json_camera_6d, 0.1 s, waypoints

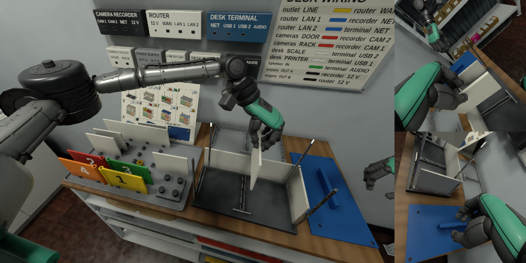R 504 160 449, 1 75 67, -70 -47 54, 25, tips 15 27 124, 21 67 126, 4 67 125, -12 67 122, -27 70 109. L 174 37 453, 4 75 66, -93 -21 29, 1, tips 15 -39 125, 22 -56 126, 4 -55 126, -12 -53 121, -28 -51 109. Base. Head 15 40. Camera 615, -1 -74 -67
{"right": {"position": [0.504, 0.160, 0.449], "rotation": [-0.712, 0.474, -0.519, -0.702, -0.469, 0.536], "gripper": 0.025, "thumb": [0.015, 0.027, 0.124], "index": [0.021, 0.067, 0.126], "middle": [0.004, 0.067, 0.125], "ring": [-0.012, 0.067, 0.122], "little": [-0.027, 0.070, 0.109]}, "left": {"position": [0.174, 0.037, 0.453], "rotation": [-0.363, 0.623, -0.693, -0.931, -0.214, 0.295], "gripper": 0.001, "thumb": [0.015, -0.039, 0.125], "index": [0.022, -0.056, 0.126], "middle": [0.004, -0.055, 0.126], "ring": [-0.012, -0.053, 0.121], "little": [-0.028, -0.051, 0.109]}, "base": [0.000, 0.000, 0.000], "head": [0.269, 0.698]}

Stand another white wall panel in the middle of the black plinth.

{"right": {"position": [0.504, 0.160, 0.449], "rotation": [-0.712, 0.484, -0.509, -0.702, -0.468, 0.537], "gripper": 0.024, "thumb": [0.015, 0.027, 0.124], "index": [0.021, 0.067, 0.126], "middle": [0.004, 0.067, 0.126], "ring": [-0.012, 0.067, 0.122], "little": [-0.027, 0.070, 0.109]}, "left": {"position": [0.173, 0.041, 0.451], "rotation": [-0.363, 0.645, -0.673, -0.932, -0.230, 0.281], "gripper": 0.000, "thumb": [0.015, -0.054, 0.120], "index": [0.021, -0.047, 0.123], "middle": [0.005, -0.052, 0.124], "ring": [-0.012, -0.051, 0.121], "little": [-0.028, -0.051, 0.109]}, "base": [0.000, 0.000, -0.001], "head": [0.262, 0.695]}
